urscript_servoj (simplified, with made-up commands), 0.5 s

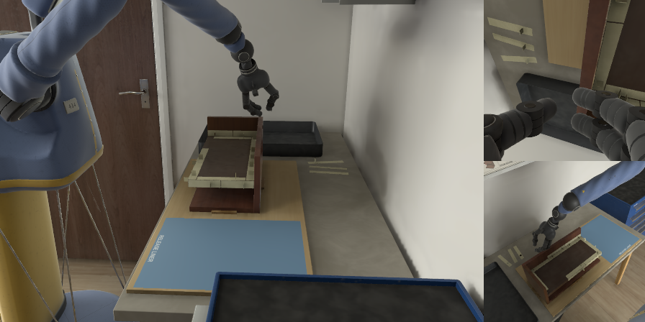R joints 131 17 -126 107 -26 13 7, 783 154 269, 26 50 -83, -96 5 -27, 16, tips 0 -20 176, 15 18 178, -15 19 178. Torso joints 610. Base. Camera 815 -1462 649, -6 94 -34, 100 7 0
servoj([2.2831, 0.3016, -2.1961, 1.8759, -0.4561, 0.2228, 0.1215])
rq_move(228)
set_thumb([0.000, -0.020, 0.176])
set_index([0.015, 0.018, 0.178])
set_middle([-0.015, 0.019, 0.178])
set_torso([0.610])
set_base([0.000, 0.000, 0.0000])

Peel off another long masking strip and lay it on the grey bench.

servoj([2.3448, 0.2721, -2.2225, 2.0198, -0.4170, 0.0923, -0.3788])
rq_move(229)
